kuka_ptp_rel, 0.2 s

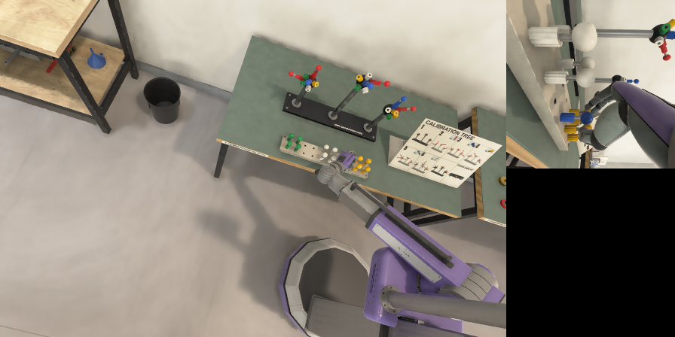R joints -56 67 132 -73 -86 59, 525 327 797, 23 -79 -57, 96 8 28, 33, tips 15 23 122, 24 72 123, 7 72 123, -9 31 78, -18 33 70. Torso joints 629. Base. Camera -174 861 1960, 38 -7 -92, 31 -93 20

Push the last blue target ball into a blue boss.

PTP_REL {A1 0.11, A2 -0.04, A3 0.6, A4 -0.04, A5 0.11, A6 0.01}
